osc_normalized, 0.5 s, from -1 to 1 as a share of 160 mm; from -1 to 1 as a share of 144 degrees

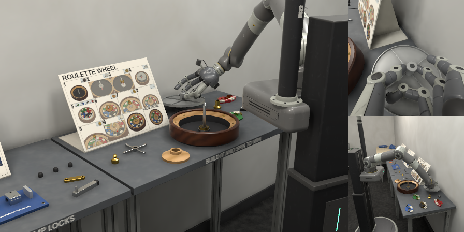R 724 93 74, 18 77 -61, 98 -19 5, 20, tips 0 -10 174, 30 60 178, 0 33 179, -30 -25 119. Base. Camera -1041 952 701, 85 -39 -35, -41 -91 0

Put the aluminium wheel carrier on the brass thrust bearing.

[-0.086, 0.016, 0.679, 0.001, -0.001, -0.002, 0.93, 0.000, 0.000, 0.000, 0.000, 0.000, 0.000, 0.000, 0.000, 0.000, 0.000, 0.000, 0.000, 0.000, 0.000, 0.000]
